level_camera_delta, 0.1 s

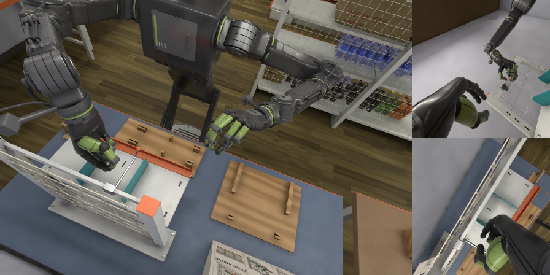R -154 462 209, 71 55 -44, -54 82 17, 5, tips 17 32 106, 18 62 108, 7 44 74, -10 40 66, -21 39 59. L 72 433 267, -58 48 -66, 59 80 6, 22, tips 15 -28 124, 24 -65 126, 6 -65 125, -10 -40 66, -21 -39 59. Base. Camera 1632, 9 83 56, 99 -11 0

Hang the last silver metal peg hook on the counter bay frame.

R483492529500500500501t500500500i500501500m500500500r500500500l500501499 L499500501500500500501t500500500i500500500m500500500r500500500l500500500 B500500500
